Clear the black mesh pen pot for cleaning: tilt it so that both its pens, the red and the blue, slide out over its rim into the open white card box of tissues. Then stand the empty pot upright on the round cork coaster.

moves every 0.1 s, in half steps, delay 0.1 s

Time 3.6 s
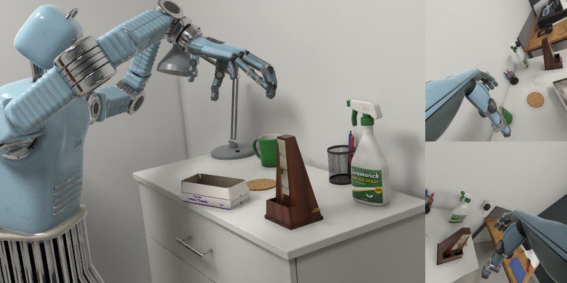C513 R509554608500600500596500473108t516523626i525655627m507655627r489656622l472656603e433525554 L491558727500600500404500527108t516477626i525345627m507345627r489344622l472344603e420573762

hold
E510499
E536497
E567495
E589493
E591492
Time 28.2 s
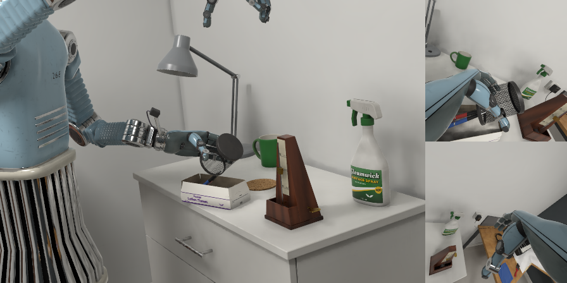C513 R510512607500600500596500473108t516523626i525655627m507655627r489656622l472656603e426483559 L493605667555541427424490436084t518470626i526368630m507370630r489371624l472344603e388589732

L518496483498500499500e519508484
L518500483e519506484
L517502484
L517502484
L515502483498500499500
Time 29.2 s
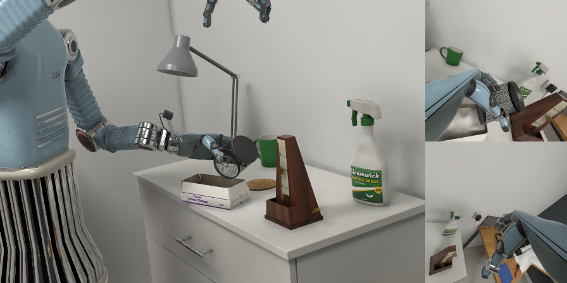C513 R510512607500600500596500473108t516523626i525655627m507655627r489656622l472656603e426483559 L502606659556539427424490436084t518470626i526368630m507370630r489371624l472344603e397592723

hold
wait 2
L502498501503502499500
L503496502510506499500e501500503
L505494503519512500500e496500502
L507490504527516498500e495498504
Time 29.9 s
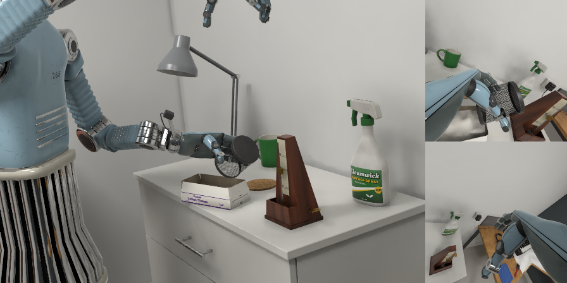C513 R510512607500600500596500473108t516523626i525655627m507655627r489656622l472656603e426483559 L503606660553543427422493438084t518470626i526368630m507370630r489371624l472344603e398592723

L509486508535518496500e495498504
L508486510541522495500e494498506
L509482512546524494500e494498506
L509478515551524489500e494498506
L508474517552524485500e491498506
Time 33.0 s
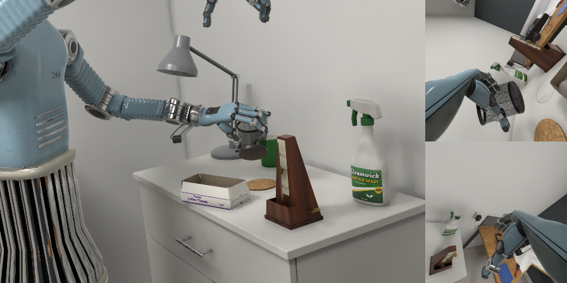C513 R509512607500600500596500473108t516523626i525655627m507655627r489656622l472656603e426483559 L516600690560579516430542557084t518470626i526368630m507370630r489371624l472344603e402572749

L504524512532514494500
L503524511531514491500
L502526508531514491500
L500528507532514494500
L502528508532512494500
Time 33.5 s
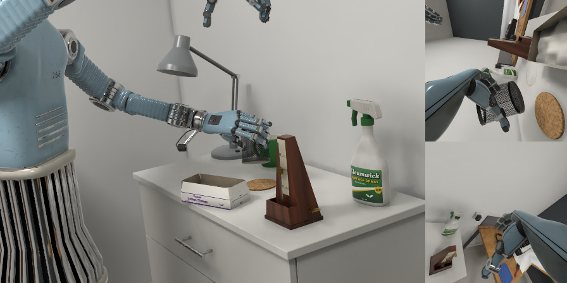C513 R509512607500600500596500473108t516523626i525655627m507655627r489656622l472656603e426483559 L518607694568567529442526577084t518470626i526368630m507370630r489371624l472344603e406567752

L500528504531512491500
L499528502530514493500
L500526500525512494500
L501526503519508495500
L497526501514506497500
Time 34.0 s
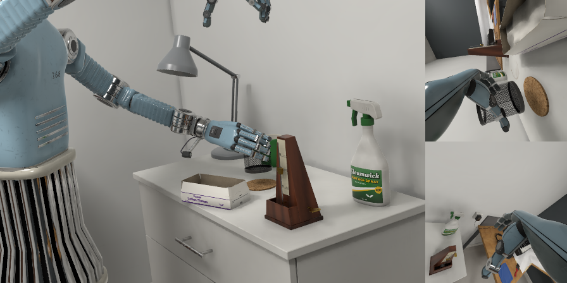C513 R509512607500600500596500473108t516523626i525655627m507655627r489656622l472656603e426483559 L519615695576552538453505588084t518470626i526368630m507370630r489371624l472344603e409565752

L498524499508504498500
L500522500
L501520503
L499518502
L500514500
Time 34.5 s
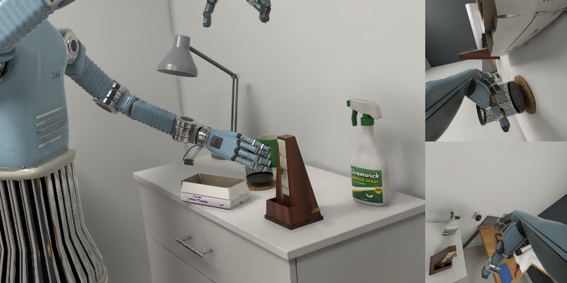C513 R510512607500600500596500473108t516523626i525655627m507655627r489656622l472656603e426483559 L519621696579548539456499590084t518470626i526368630m507370630r489371624l472344603e408569749

L498510499
L500508500
L499506502
hold
hold
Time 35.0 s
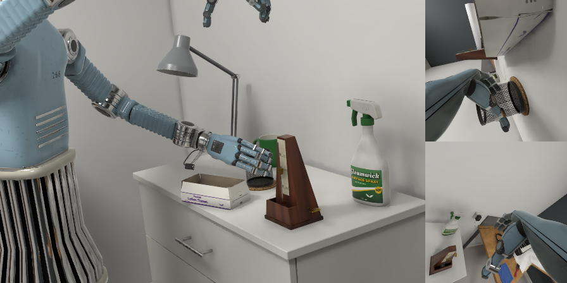C513 R509512608500600500596500473108t516523626i525655627m507655627r489656622l472656603e426483559 L519624696579548539456499590084t518470626i526368630m507370630r489371624l472344603e407572747

Lt498506499i500494500m500492500r500493500
L500500500i499492499m500491500r500491499
Lt499506499i498491498m499491499r500491499
Lt499507498i499492498m500491499r500491498
Lt499507498m500491499r500492498
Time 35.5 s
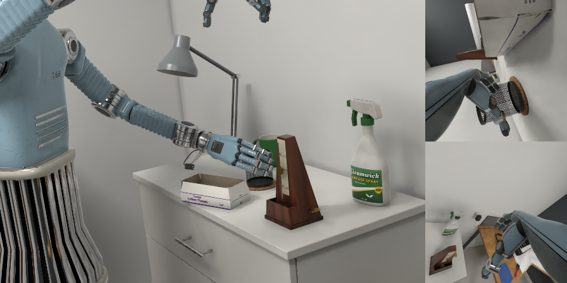C513 R509512608500600500596500473108t516523626i525655627m507655627r489656622l472656603e426483559 L519624696578548539456499590099t516476625i524359628m506361629r489362623l472344603e407572747

Lt499507498i500496500m500491499r500493499
Lt500507498i500497500m500491498r500495500
Lt500506498i500497500m500492498
Lt500504499i500497500m500494499r500497500
Li500497500r500496500
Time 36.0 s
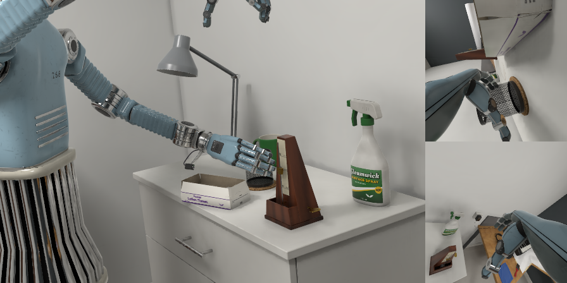C513 R509512608500600500596500473108t516523626i525655627m507655627r489656622l472656603e426483559 L519624696578548539456499590108t515486622i524353628m507347627r489352622l472344603e407572747

Li500497500
Lt500500501i500497500r500497500
L498498499t500495503i500495500r500495500
L494494499t501491504
L489486495t501494502
L479474489
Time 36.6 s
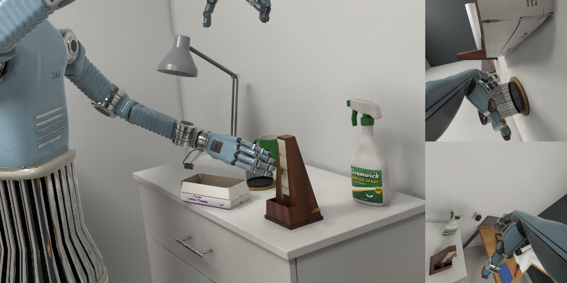C513 R510512607500600500596500473108t516523626i525655627m507655627r489656622l472656603e426483559 L518624696578548539456499590108t516479626i525345628m507345627r488345622l472344603e407571748

L469464485t500499500
L461452480e499458532
L455444477
L451442477
L451440477
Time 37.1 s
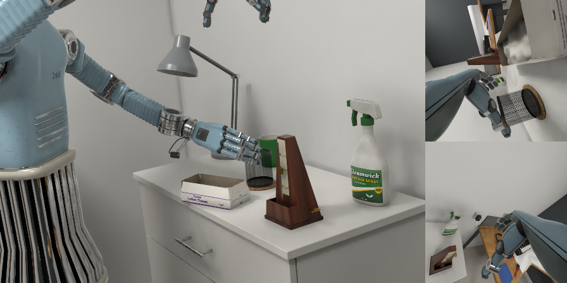C513 R510512608500600500596500473108t516523626i525655627m507655627r489656622l472656603e426483559 L508611691578548539456499590108t516477626i525345628m507345627r488344622l472344603e406562755

L453438478
L455436477
L462440481
L469450485
L480466490
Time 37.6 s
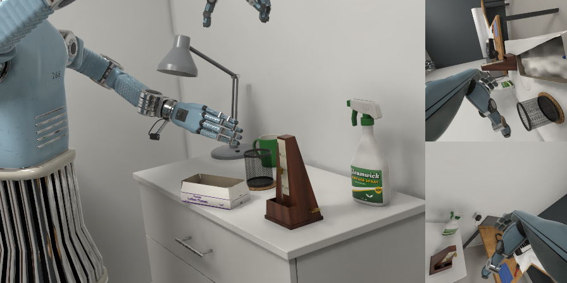C513 R509512607500600500596500473108t516523626i525655627m507655627r489656622l472656603e426483559 L496595685578548539456499590108t516477626i525345628m507345627r488344622l472344603e405550761

L490478494
hold
hold
L500498500
hold
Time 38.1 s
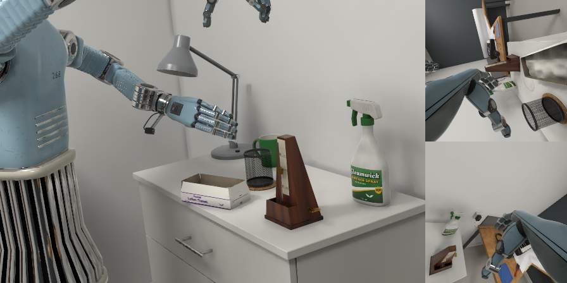C513 R509512608500600500596500473108t516523626i525655627m507655627r489656622l472656603e426483559 L494591684578548539456499590108t516477626i525345628m507345627r488344622l472344603e405547763

hold
hold
hold
hold
hold
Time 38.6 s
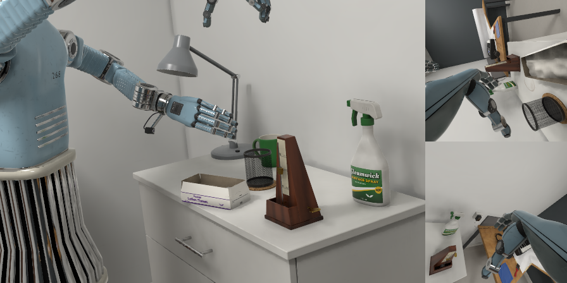C513 R509512608500600500596500473108t516523626i525655627m507655627r489656622l472656603e426483559 L494591684578548539456499590108t516477626i525345628m507345627r488344622l472344603e405546763

hold
hold
hold
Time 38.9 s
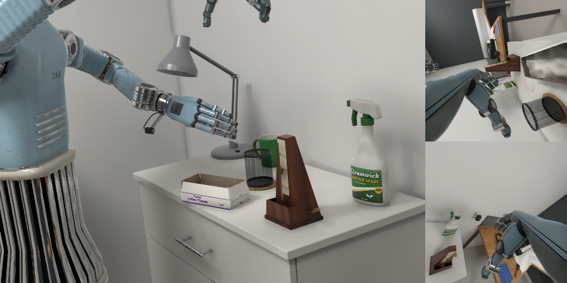C513 R509512607500600500596500473108t516523626i525655627m507655627r489656622l472656603e426483559 L494591684578548539456499590108t516477626i525345628m507345627r488344622l472344603e405546763

hold
hold
hold
hold
hold
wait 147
done
